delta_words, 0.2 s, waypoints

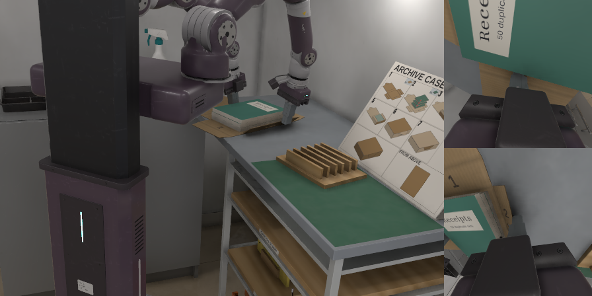R 237 516 1536, -11 98 13, 63 17 -76, 0. L 72 538 1702, 16 98 13, -76 21 -62, 0. Base. Camera 552, 2 38 93, 100 -5 0

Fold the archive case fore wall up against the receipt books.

R left 8 up 8 away 12 tipaway 6 tipleft 4 open 1 L left 1 down 8 tipaway 0 open 1 B500500500
